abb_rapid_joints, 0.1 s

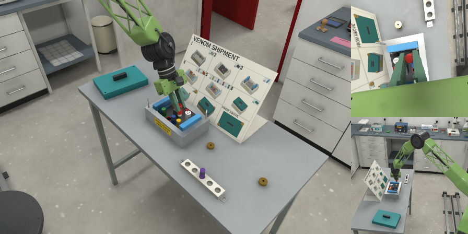R joints 6 54 94 -55 27 -74, 972 -180 140, 21 -39 -90, -89 -46 -1, 16. Torso joints 816. Base. Camera 721 -900 818, 22 70 -68, 95 -31 -1
MoveAbsJ [5.7,54.0,94.3,-54.6,26.9,-74.4], vmax, fine, tool0;
g_MoveTo 16.5;
Set_torso [815.6];
Set_base [0.0,0.0,0.0];

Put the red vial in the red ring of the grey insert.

MoveAbsJ [2.6,54.3,96.6,-55.6,28.2,-67.2], vmax, fine, tool0;
g_MoveTo 0.0;
Set_base [0.1,-0.2,0.0];
